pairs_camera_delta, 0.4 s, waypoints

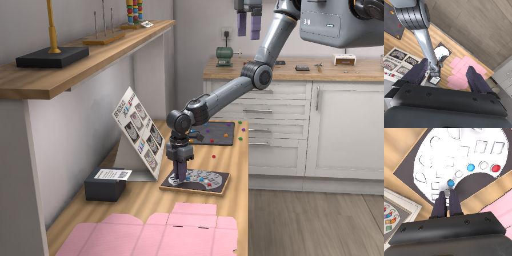R -42 175 1561, 1 94 33, 71 22 -67, 12. L 183 -306 1412, 1 95 32, 30 31 -90, 94. Base. Camera 709, -1 -95 -32

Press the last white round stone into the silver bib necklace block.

R: position x=+0 y=+4 z=+1 rotation rx=-0.2 ry=-0.4 rz=+0.0 grip=+14 | L: position x=+0 y=+0 z=+0 | base forward=+0 left=+0 turn_left=+0.0
